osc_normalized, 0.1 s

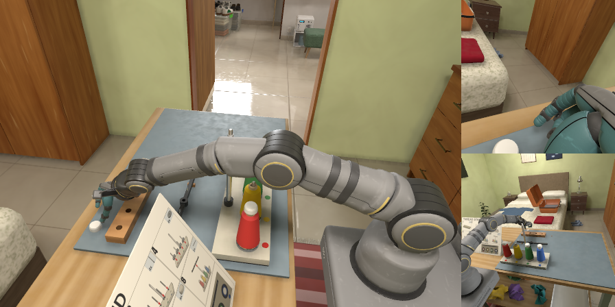R 746 -86 61, 37 29 -88, 62 -78 0, 29, tips 13 11 104, 13 68 105, 5 37 62. Base. Camera 352 420 662, 9 -80 -59, -99 -13 3

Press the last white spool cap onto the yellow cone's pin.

[0.000, 0.000, 0.000, 0.000, 0.000, 0.000, 0.28, 0.000, 0.000, 0.000, 0.000, 0.000, 0.000, 0.000, 0.000, 0.000, 0.000, 0.000, 0.000]
